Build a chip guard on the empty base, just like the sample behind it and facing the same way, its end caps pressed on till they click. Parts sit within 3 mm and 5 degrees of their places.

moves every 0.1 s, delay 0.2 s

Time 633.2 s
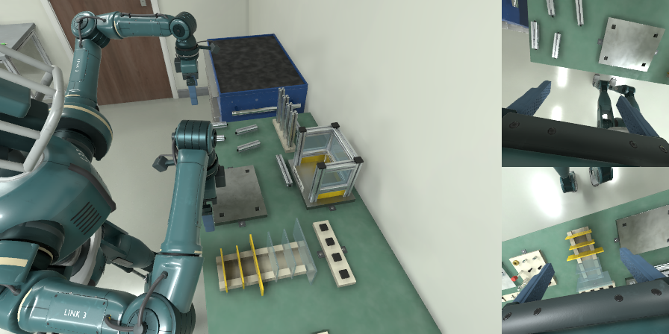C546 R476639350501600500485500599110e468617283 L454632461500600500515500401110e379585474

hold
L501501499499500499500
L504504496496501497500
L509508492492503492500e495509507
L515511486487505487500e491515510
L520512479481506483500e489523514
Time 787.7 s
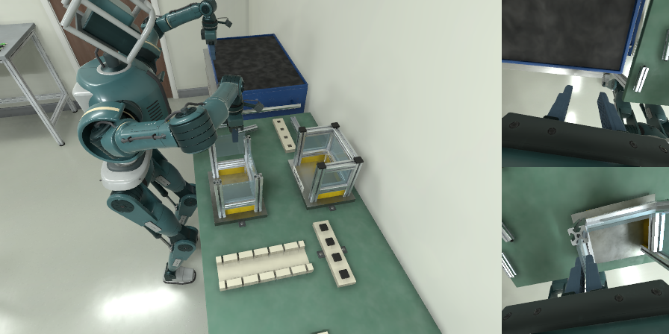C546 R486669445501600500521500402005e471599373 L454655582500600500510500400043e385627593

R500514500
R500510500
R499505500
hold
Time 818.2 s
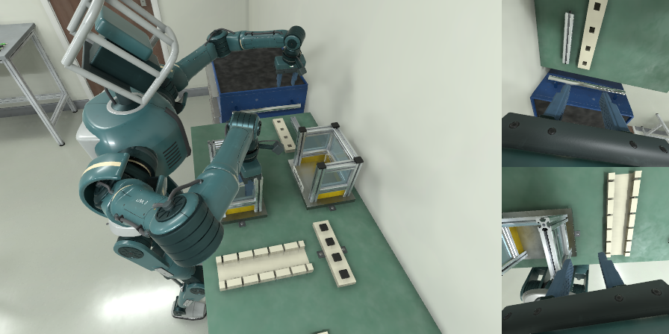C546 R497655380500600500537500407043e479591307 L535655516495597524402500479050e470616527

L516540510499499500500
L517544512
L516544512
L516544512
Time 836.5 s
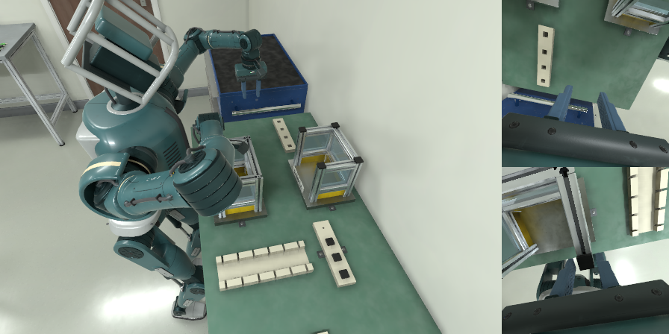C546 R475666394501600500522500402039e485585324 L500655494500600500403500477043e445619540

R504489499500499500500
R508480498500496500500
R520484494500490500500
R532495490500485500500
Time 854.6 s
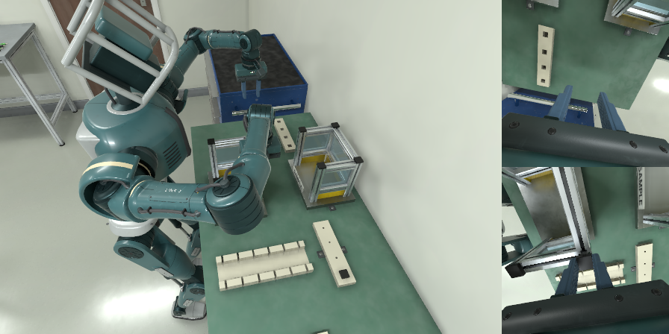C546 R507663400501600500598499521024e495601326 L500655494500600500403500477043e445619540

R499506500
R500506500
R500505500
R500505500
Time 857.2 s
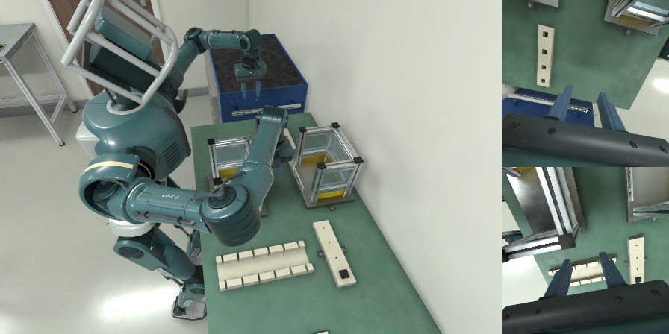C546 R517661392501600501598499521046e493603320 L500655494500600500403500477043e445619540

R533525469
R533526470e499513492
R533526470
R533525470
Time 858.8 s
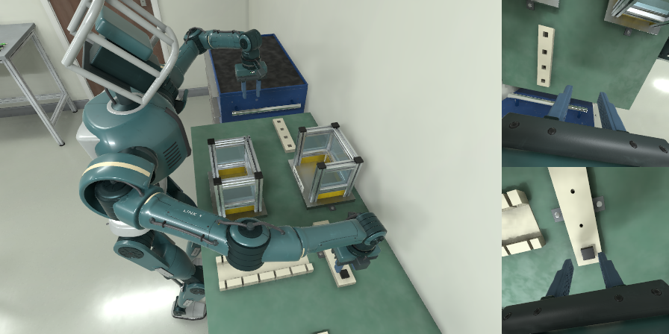C546 R572701342500600501598500520042e500633324 L500655494500600500403500477043e445619540

hold
R500510500
R500520500
R500522500
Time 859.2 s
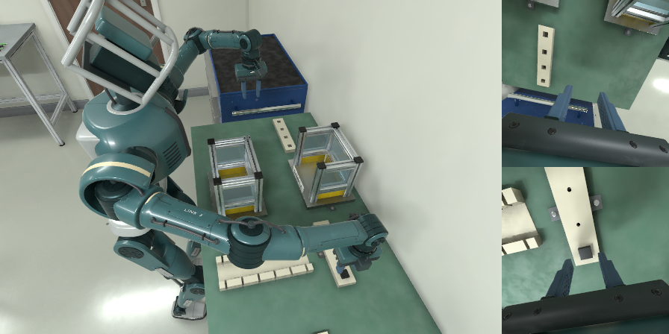C546 R573701342501600501598499521042e500633325 L500655494500600500403500477043e445619540

R500517500
R500509500
R500503500
hold
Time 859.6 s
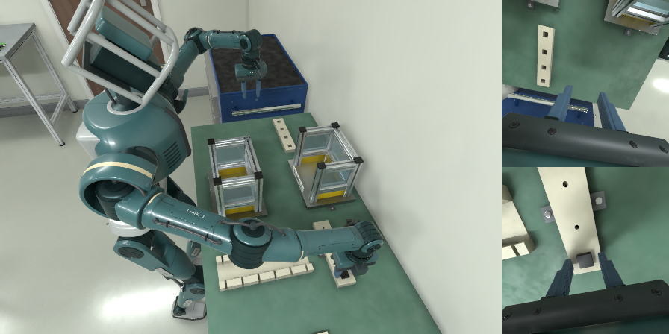C546 R573709342501600501598499520042e501638327 L500655494500600500403500477043e445619540

R500500501500500500460
R500500501500500500460
R500500500500500500460
hold
hold
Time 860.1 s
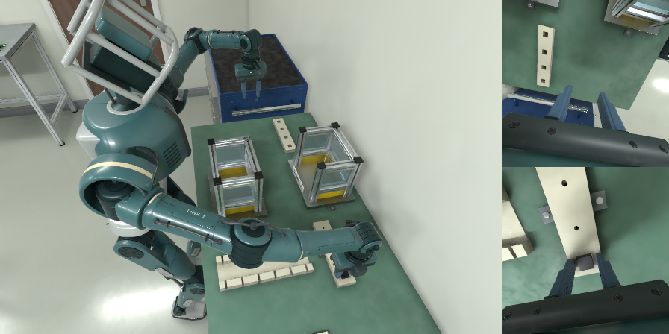C546 R573710342501600500598499520032e501638327 L500655494500600500403500477043e445619540

hold
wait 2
R499487502
R496475506
R486472519
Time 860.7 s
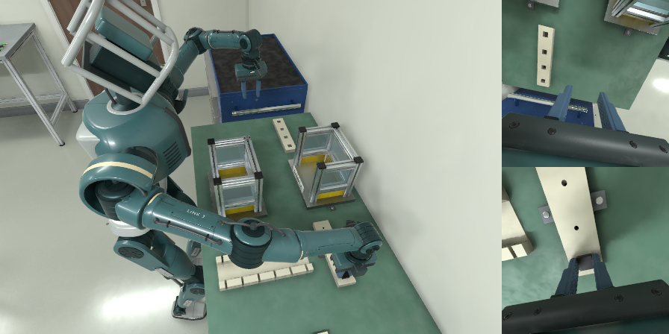C546 R573710342501600501598499520024e501638327 L500655494500600500403500477043e445619540

R476476532
R472477538e495477488
R472478539
R472478539
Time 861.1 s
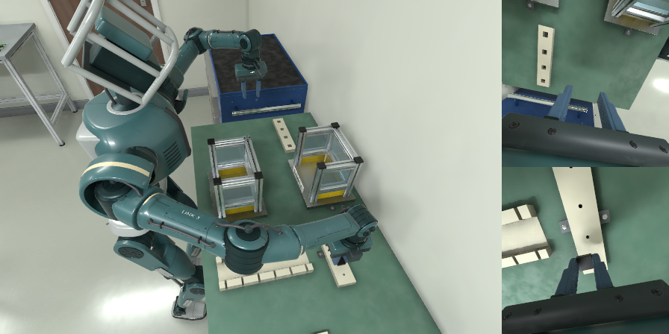C546 R567699350501600500598499521024e498630320 L500655494500600500403500477043e445619540

R471478540
R471478539
R472479539
R472478540
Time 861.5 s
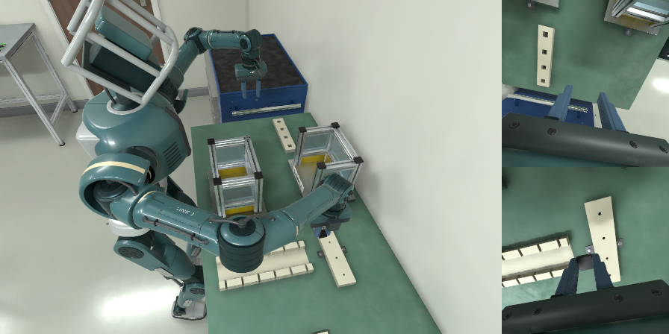C546 R554689367501600500598499520024e497622319 L500655494500600500403500477043e445619540

R472478540
R472478539e503483516
R472478539
R472478539
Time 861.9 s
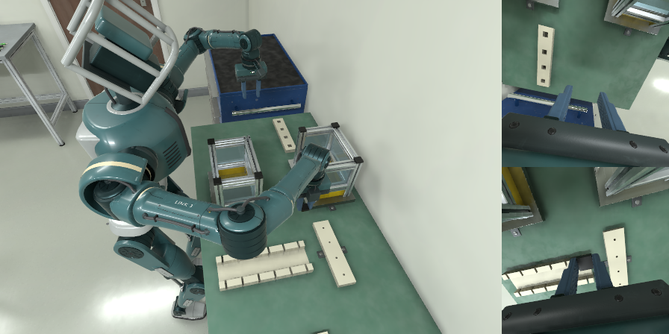C546 R541680384501600500598499521024e498616323 L500655494500600500403500477043e445619540

R472478539
R472478539
R472479539
R472481540
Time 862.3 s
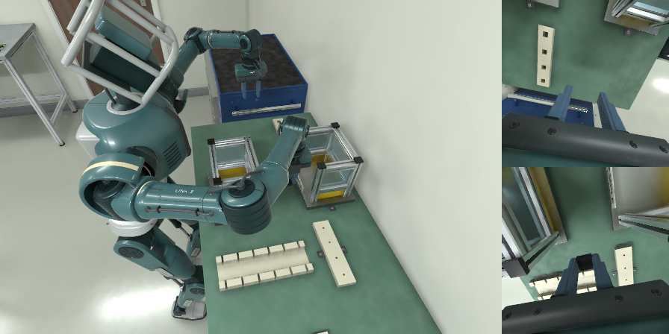C546 R529670401501600500598499521024e500609332 L500655494500600500403500477043e445619540

R471485540
R470491541e499489534
R469497542e498491537
R470499542
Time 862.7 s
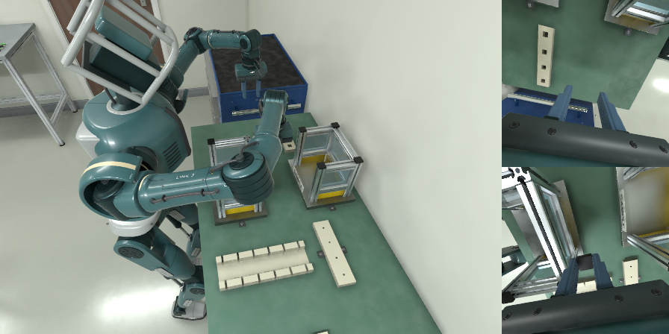C546 R516662418501600500598499521024e500603345 L500655494500600500403500477043e445619540

R471499541
R476499533
R484500523
R492500511
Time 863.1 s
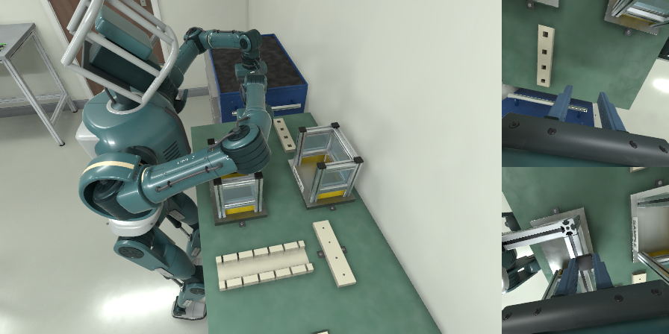C546 R502661437501600499598500521024e499601362 L500655494500600500403500477043e445619540

R498500503
hold
hold
hold
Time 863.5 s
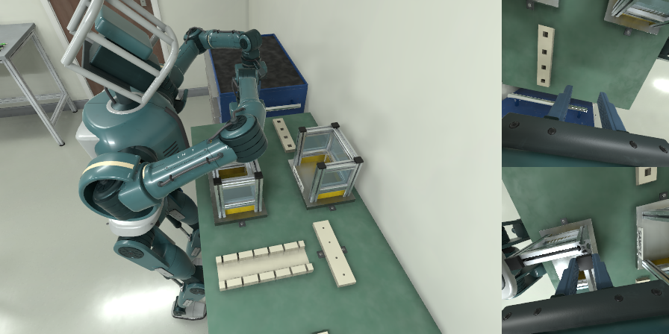C546 R498661443501600500598499521024e498600368 L500655494500600500403500477043e445619540

R500501502
R499502504
R499502505
R499502505
R499503505
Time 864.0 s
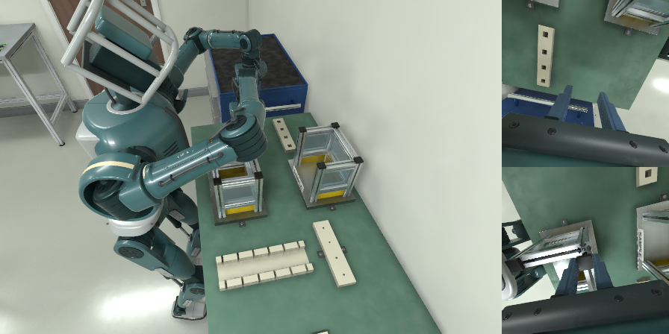C546 R497662444501600500598499521024e497601369 L500655494500600500403500477043e445619540

R500503505
R500503504
R499503504
R499504502
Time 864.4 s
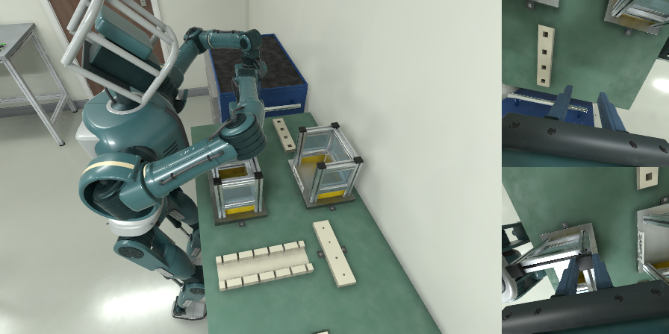C546 R497663446501600500598499521024e497601371 L500655494500600500403500477043e445619540

R500505501
R500506500
R500506500
R500505500
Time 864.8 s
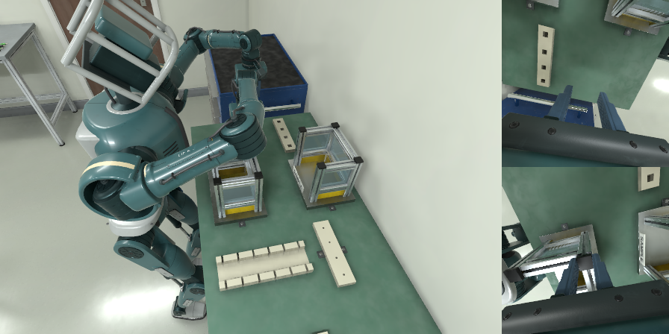C546 R497665447501600500598499521024e497602372 L500655494500600500403500477043e445619540

R500506500
hold
R500500500
hold
hold
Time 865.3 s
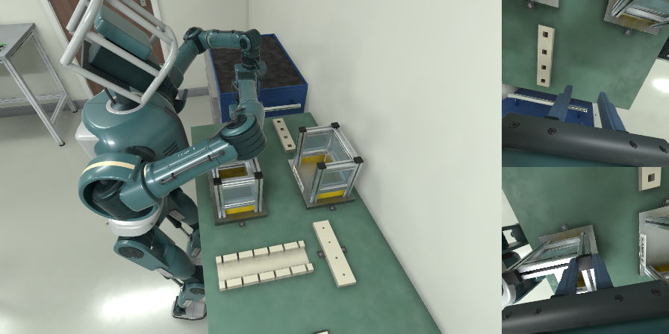C546 R497666447501600500598499521024e497603372 L500655494500600500403500477043e445619540

hold
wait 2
R500500499500500500519
hold
hold
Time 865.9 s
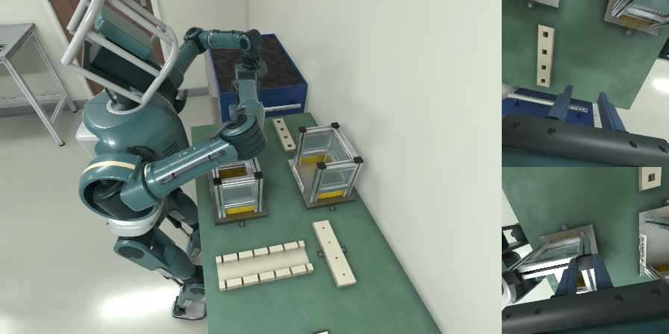C546 R497666447501600500598499521024e497603373 L500655494500600500403500477043e445619540

hold
R500499500
R500490496
R501480489
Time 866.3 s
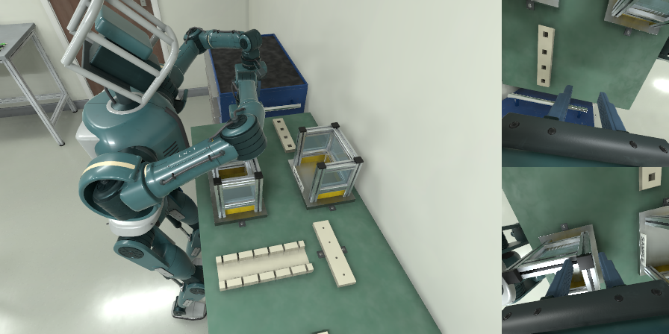C546 R497666447501600500598499521043e497603372 L500655494500600500403500477043e445619540

R502483472
R503493455
R503497447
R503498446
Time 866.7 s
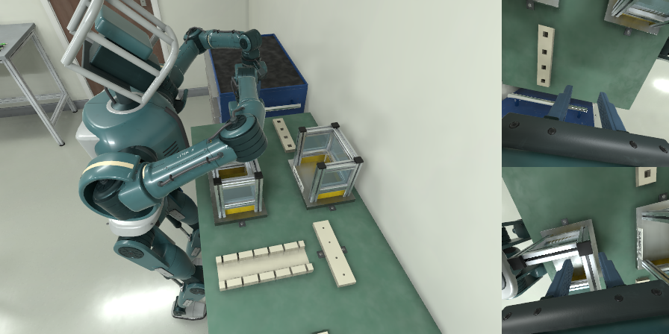C546 R497660441501600500598499521043e498600366 L500655495500600500403500477043e445619540

R502498446
R502498446
R503498446e488501447
R503498445e484502448
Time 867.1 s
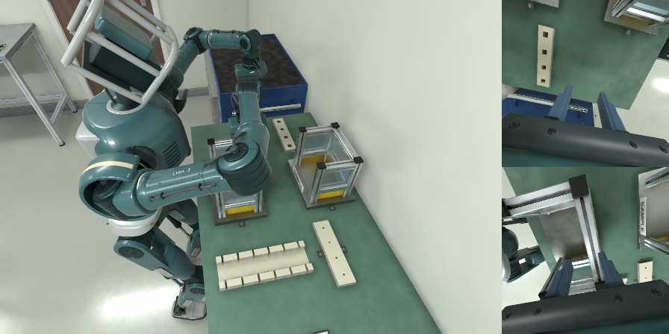C546 R499659417501600501598499521043e498599342 L500655495500600500403500477043e445619540

R503498445499500501500e481506448
R503498446e478510450
R503498446e473510452
R503498446e470511455
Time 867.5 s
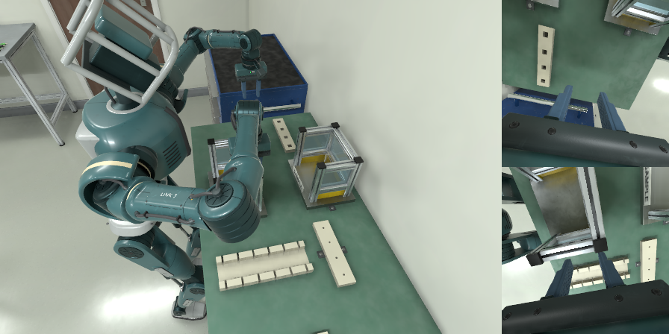C546 R500658393501600501598499521043e492601318 L500655494500600500403500477043e445619540

R503498446e467513457
R503498446e465515461
R503498446e463515465
R503498445
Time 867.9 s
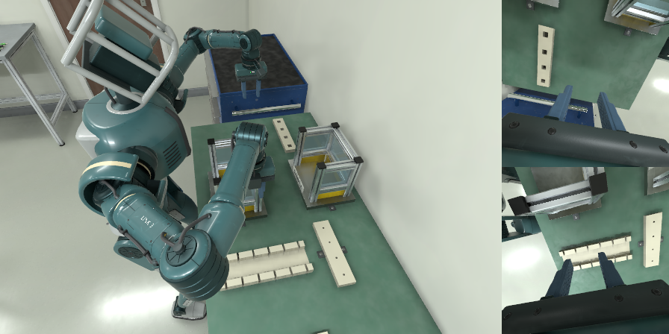C546 R502657370501600500598499521043e478606298 L500655494500600500403500477043e445619540

R503498446500500501500
R504498448
R504499456
R502499467
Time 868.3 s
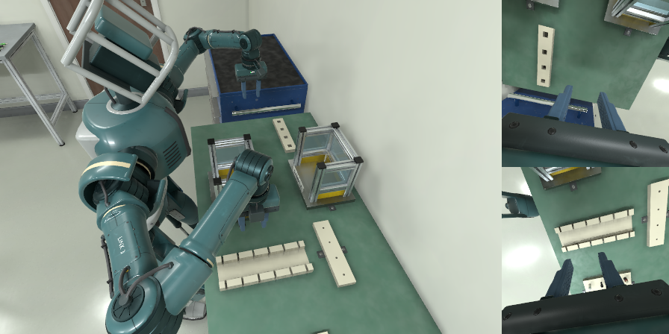C546 R503656346500600501598500521043e462614284 L500655494500600500403500477043e445619540

R501499481
R501500494499500500500
hold
hold
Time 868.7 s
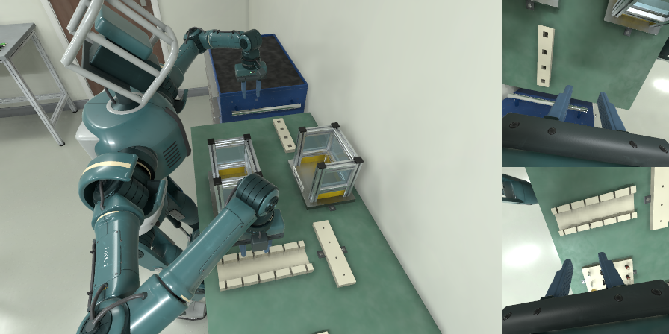C546 R504655331500600501598500521043e453619279 L500655494500600500403500477043e445619540

hold
hold
hold
hold
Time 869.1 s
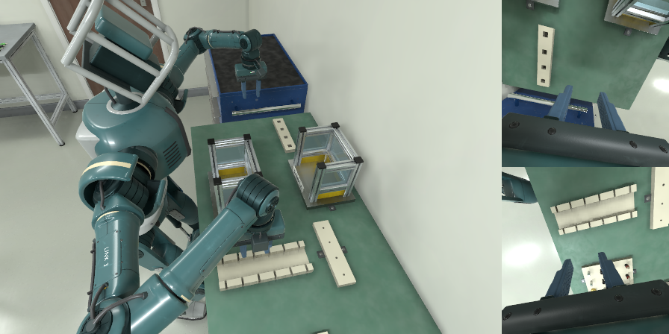C546 R504655331500600500598500521043e453618279 L500655494500600500403500477043e445619540

hold
hold
hold
hold
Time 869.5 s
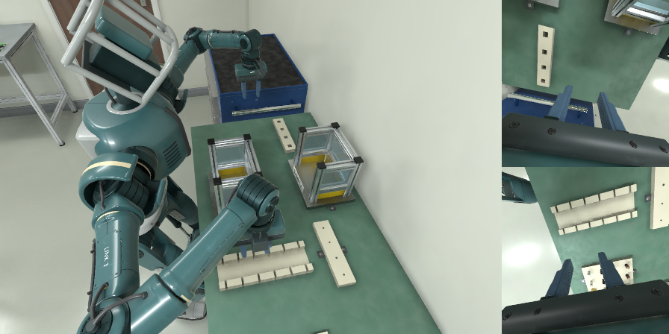C546 R504655331500600500598500521043e453618279 L500655494500600500403500477043e445619540

hold
hold
hold
hold
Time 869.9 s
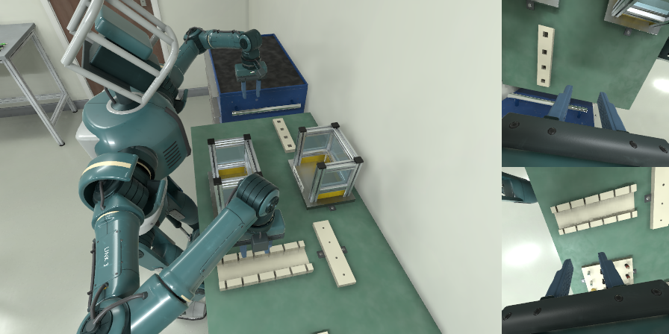C546 R504655331500600500598500521043e453618279 L500655494500600500403500477043e445619540

done
